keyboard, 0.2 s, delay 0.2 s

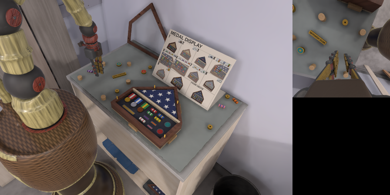R -285 804 932, 1 100 -2, -42 -2 -91, 21. Base. Camera 909, 0 74 67, 100 0 0

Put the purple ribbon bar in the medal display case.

> a27 f12 w34 q3
